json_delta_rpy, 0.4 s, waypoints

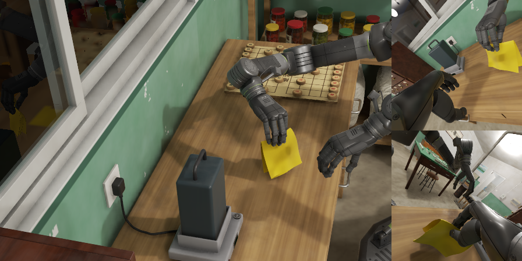R 530 -188 127, -1 35 -94, -5 94 35, 1, tips 16 32 124, 21 47 125, 5 49 126, -13 47 122, -27 49 109. L 501 20 152, 17 -7 -98, -92 35 -18, 53, tips 15 -12 124, 21 -81 125, 4 -80 125, -12 -81 122, -28 -82 109. Camera 1343 969 1153, -35 -74 -57, -88 47 -7

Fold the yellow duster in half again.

{"right": {"position": {"x": 2.2, "y": -34.7, "z": -30.4}, "rotation": {"roll": 6.3, "pitch": 0.7, "yaw": 0.2}, "grip": 0.00, "thumb": {"thumb_x": 4.0, "thumb_y": 38.3, "thumb_z": -18.6}, "index": {"index_x": -3.5, "index_y": -20.7, "index_z": -10.7}, "middle": {"middle_x": 0.4, "middle_y": -12.6, "middle_z": -7.3}, "ring": {"ring_x": 0.1, "ring_y": -0.6, "ring_z": -0.3}, "little": {"little_x": 0.1, "little_y": 0.0, "little_z": 0.0}}, "left": {"position": {"x": 0.1, "y": -0.1, "z": 0.0}, "thumb": {"thumb_x": -0.1, "thumb_y": -0.2, "thumb_z": 0.0}, "index": {"index_x": -0.7, "index_y": 0.8, "index_z": 0.7}, "middle": {"middle_x": 0.6, "middle_y": 0.7, "middle_z": 0.0}, "little": {"little_x": 0.3, "little_y": 0.7, "little_z": 0.8}}}
